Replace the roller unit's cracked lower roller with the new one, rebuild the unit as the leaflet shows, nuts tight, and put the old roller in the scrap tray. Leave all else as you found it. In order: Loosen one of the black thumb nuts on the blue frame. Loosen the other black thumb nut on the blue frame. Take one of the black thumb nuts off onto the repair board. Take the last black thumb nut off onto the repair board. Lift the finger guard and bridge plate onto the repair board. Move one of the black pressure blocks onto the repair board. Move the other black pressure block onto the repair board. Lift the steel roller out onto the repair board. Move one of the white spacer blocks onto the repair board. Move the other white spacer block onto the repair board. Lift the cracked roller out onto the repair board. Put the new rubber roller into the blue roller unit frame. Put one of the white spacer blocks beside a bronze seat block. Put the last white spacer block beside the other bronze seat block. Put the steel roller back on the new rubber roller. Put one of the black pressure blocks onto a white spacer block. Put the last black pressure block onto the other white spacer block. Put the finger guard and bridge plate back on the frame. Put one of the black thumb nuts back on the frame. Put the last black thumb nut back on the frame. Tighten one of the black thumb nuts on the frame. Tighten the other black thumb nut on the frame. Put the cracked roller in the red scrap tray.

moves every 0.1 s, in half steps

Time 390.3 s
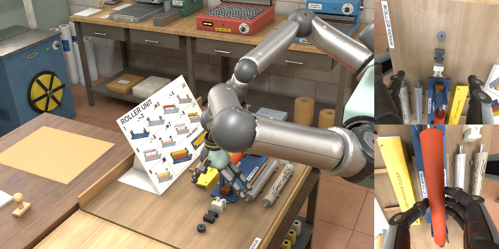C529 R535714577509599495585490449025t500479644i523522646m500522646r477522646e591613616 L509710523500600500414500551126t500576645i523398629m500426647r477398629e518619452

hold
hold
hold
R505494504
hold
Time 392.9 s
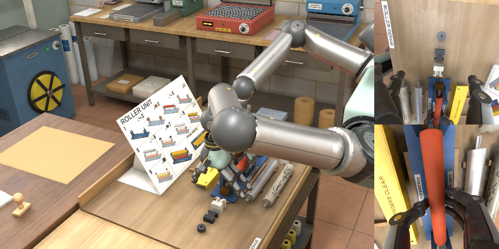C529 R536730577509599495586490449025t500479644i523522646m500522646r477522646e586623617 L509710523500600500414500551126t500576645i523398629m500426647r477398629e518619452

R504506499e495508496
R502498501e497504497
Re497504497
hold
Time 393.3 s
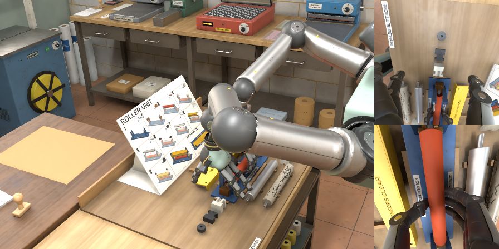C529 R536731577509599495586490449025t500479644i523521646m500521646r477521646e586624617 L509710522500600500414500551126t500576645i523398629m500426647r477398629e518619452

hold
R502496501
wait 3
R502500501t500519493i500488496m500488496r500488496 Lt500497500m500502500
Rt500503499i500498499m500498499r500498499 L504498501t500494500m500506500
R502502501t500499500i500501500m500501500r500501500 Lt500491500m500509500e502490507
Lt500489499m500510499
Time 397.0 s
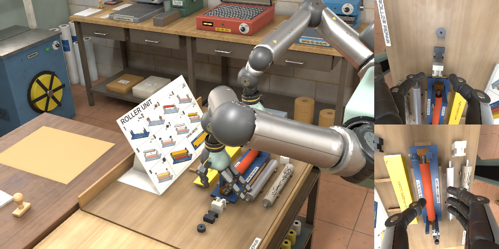C529 R548705583506600497586493449042t500469645i523529646m500529646r477529647e601607624 L509714526500600500414500551047t500534645i523397629m500469647r477399630e518617455

R596496543503500505500e572492562 L502544521
R596498543503502503500e575496558 L502538509
R595500541503502503500e576500554 L502524501e490524507
R595508539503500505500e577506551 L503510497
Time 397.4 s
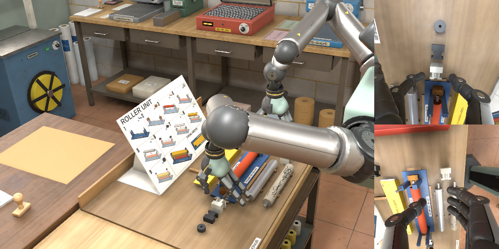C529 R566705591503600498586497448042t500469645i523529646m500529646r477529647e618606637 L509721528500600500414500551047t500534645i523397629m500469647r477399630e515622459

R584524534505500505500
R567552527
R545568519500500500500 L502500501
R520564510
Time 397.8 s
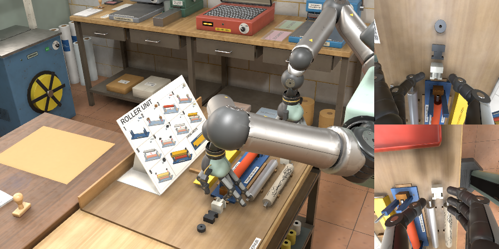C529 R581717597500600500586500448042t500470645i523529646m500529646r477529647e628612645 L510721528500600500414500551047t500534645i523397629m500469647r477399630e515622459

R508546502
R502522499
hold
hold
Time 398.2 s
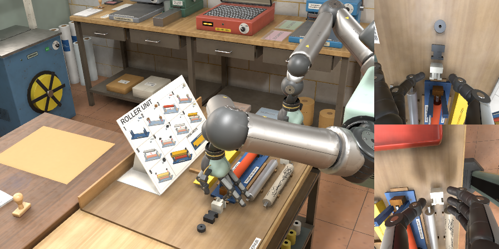C529 R581722597500600500586500448042t500470645i523529646m500529646r477529647e625616647 L509721528500600500414500551047t500534645i523397629m500469647r477399630e515622459

hold
hold
hold
R501500498
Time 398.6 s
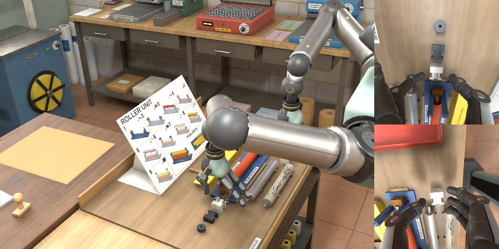C529 R581722597500600500586500448042t500470645i523529646m500529646r477529647e625616646 L509721528500600500414500551047t500534645i523397629m500469647r477399630e515622459

hold
R501498498 L502498499
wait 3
Rt500495501i500507502m500504502r500508501
Rt500482504i500523503m500517504r500526503
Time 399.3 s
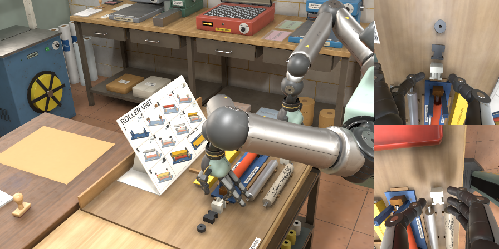C529 R581722597500600500586500448042t500469645i523529646m500529646r477529647e625616646 L509721527500600500414500551047t500534645i523397629m500469647r477399630e515622459

Rt500468503i500556494m500533503r500548497
Rt500463500i500556489m500539499r500556488
Rt500468496i500548482m500530496r500544484
Ri500526485
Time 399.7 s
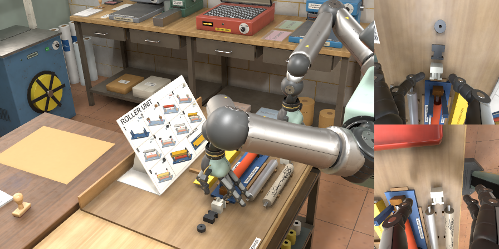C529 R581721597500600500586500448107t500439649i523583643m500564650r477580644e625616646 L509721527500600500414500551047t500534645i523397629m500469647r477399630e515622459

Ri500514489m500506498r500513491
Rr500509493
Rt500499499i500503497m500499500r500507494
R502500499t500503499m500495500 L502508499
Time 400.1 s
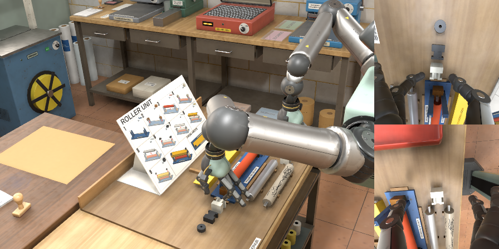C529 R581721597500600500586500448126t500426645i523602629m500574647r477600631e625616646 L509721527500600500414500551047t500534645i523397629m500469647r477399630e515622459

R502502499t500507500m500492500 L502522499
R502504499t500510500m500490500 L501530498
R502504499t500511500m500489500 L501532498
R501504498t500509500m500489500 L502528499
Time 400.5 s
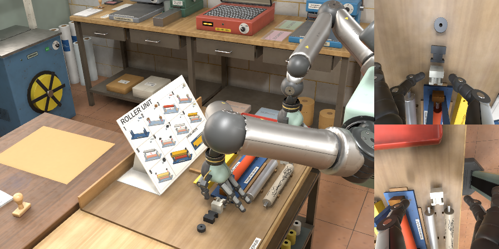C529 R581722597500600500586500448109t500435645i523602629m500562647r477602629e625616646 L509727527500600500414500551047t500534645i523397629m500469647r477399630e514625460

Rt500507500m500489500 L502522499
R502502501500498500500t500506500m500489500 L502520499
R502504501t500506500m500489500 L502518499
Rt500507500m500489500 L502514501
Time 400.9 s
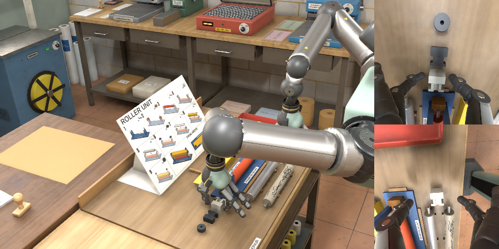C529 R581723597500600500586500449091t500442646i523602629m500551647r477602629e624617646 L510732527500600500414500551047t500534645i523397629m500469647r477399630e513628461

R502502499t500508500m500489500 L502512501
R502502499t500508500m500488500 L502508501
R502504499t500509500m500489500e497496497 L502508499
R502504499t500509500m500495500e497496497
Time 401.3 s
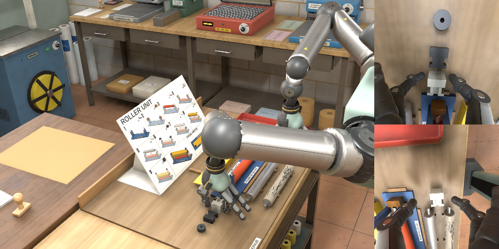C529 R581724597500600500586500449068t500451646i523602629m500536647r477602629e624617646 L509735527500600500414500551047t500534645i523397629m500469647r477399630e512630461

R502502499t500509500m500496500
R502506499t500509500
R502512501t500508499
R502522501t500501499m500496499
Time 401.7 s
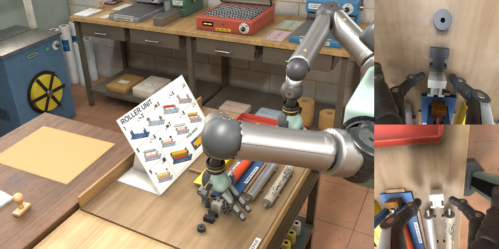C529 R581726597500600500586500449055t500460646i523602629m500533647r477602629e623617646 L510735527500600500414500551047t500534645i523397629m500469647r477399630e512630461

R502532499t500511498i500498502m500480495r500498502
R502534499t500502500i500500501m500500499r500501500
R502528501t500502500m500502501
R502522501t500501500m500510502
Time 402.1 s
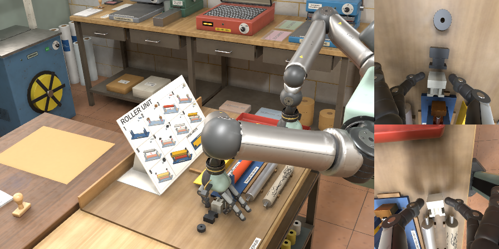C529 R581733597500600500586500449044t500465645i523602629m500527645r477603629e620622647 L509735527500600500414500551047t500534645i523397629m500469647r477399630e512630461

R502516499
R502510499
Rt500501500
hold
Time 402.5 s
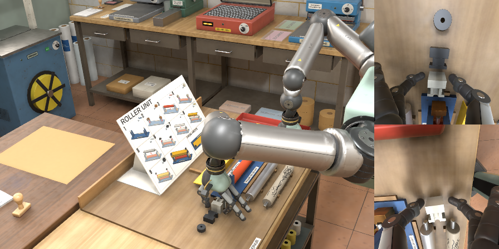C529 R581735597500600500586500449048t500466645i523602629m500532646r477603629e619624647 L510735527500600500414500551047t500534645i523397629m500469647r477399630e512630461

hold
Rt500502500m500498500 Lt500497500m500503500
Rt500505500m500495500 Lt500495500m500505500
Lt500495500
Rt500504500m500495500 Lt500495500m500505500
Rt500504500m500495500 Lt500495500m500505500
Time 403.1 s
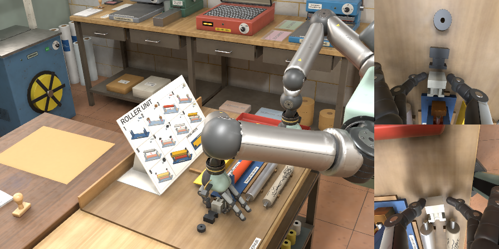C529 R581735597500600500586500449039t500470645i523602629m500527646r477603629e619624647 L510735527500600500414500551038t500530645i523397629m500473646r477399630e512630461

Rt500504500m500496500 Lt500495500m500505500
Rt500504500m500496500 Lt500495500m500505500
Rt500504500m500496500 Lt500495500m500505500
Rt500504500m500496500 Lt500490497i500502502m500515495r500500499
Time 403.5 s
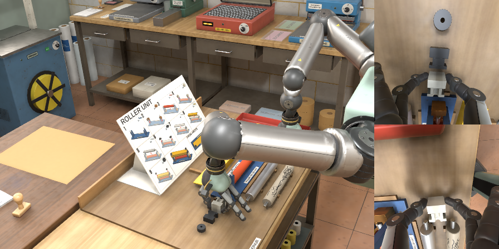C529 R581735597500600500586500449032t500473645i523602629m500523646r477603629e619624647 L509735527500600500414500551031t500526645i523397629m500477647r477399630e512630461

Rt500503499m500494498r500499501 Lt500477490i500505505m500534483r500502502
Rt500517494i500497503m500474489r500497503 Lt500466482i500506505m500548468r500505504
Rt500529487i500494505m500458476r500494505 Lt500466482i500507505m500548468r500506505
Rt500534483i500494505m500453469r500493506 Lt500466483i500506505m500549468r500507505
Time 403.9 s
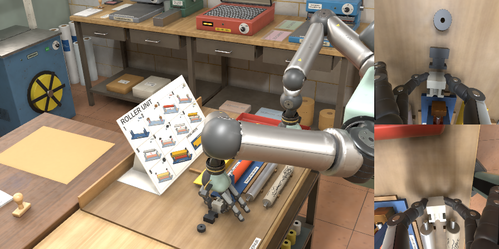C529 R581735597500600500586500449028t500475644i523600631m500520646r477601631e619624647 L509735527500600500414500551027t500523644i523403634m500478646r477404635e512630461

Ri500494505m500454470r500493505 Li500506505r500507505
R501492498t500534483i500494505m500453469r500494505 L502492501i500507504
R501478498i500494505r500493505 L501480502i500506504r500506504
R502456499i500494504r500493504 L501460502
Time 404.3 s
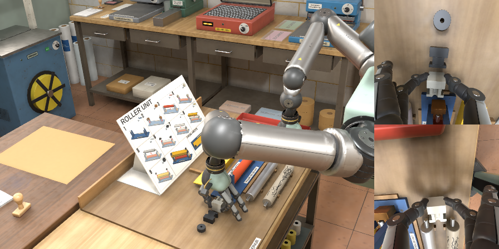C529 R581734597500600500586500449027t500476644i523593637m500521646r477593637e619623647 L509733528500600500414500551026t500523644i523411639m500478646r477411640e513629461

R502430499e529456493 L502438501i500507504
R500412500r500494503e536444489 L502420499
R498400501r500493504e543444487 L502408499
R487404509 L503408503i500504502r500501500e521452498
